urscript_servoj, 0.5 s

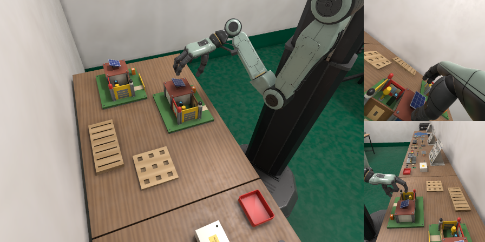R joints 100 2 127 52 -93 -48, 201 -430 1003, 31 -22 -93, 79 -48 38, 89, tips 19 2 149, 31 110 150, 8 110 150, -13 48 80. Torso joints 680. Base. Camera 914 95 1675, -52 -41 -75, -63 78 1
servoj([1.7403, 0.0285, 2.2087, 0.9140, -1.6231, -0.8411])
rq_move(57)
set_thumb([0.019, 0.002, 0.149])
set_index([0.031, 0.110, 0.150])
set_middle([0.008, 0.110, 0.150])
set_ring([-0.013, 0.048, 0.080])
set_torso([0.680])
set_base([0.000, 0.000, 0.0000])

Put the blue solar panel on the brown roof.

servoj([1.8583, -0.0481, 2.4226, 1.0026, -1.7800, -0.7768])
rq_move(10)
set_thumb([0.019, -0.009, 0.149])
set_index([0.031, 0.121, 0.150])
set_middle([0.008, 0.121, 0.150])
set_base([0.000, 0.000, -0.0004])
